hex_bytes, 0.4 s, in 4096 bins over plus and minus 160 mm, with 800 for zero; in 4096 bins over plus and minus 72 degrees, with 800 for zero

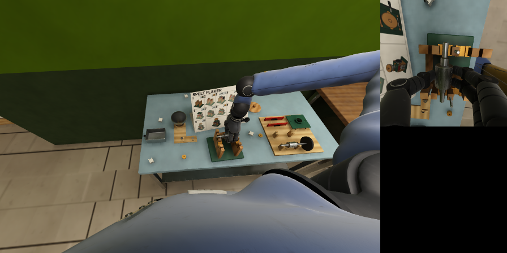R 231 755 424, 1 100 0, 13 0 -99, 32, tips 0 -28 176, 15 27 178, -15 27 178. Base. Camera 897, 0 84 54, 100 0 0

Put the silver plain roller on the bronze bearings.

7F87FD834800800800E358007F880C8007F67F28007EA7F2800800800
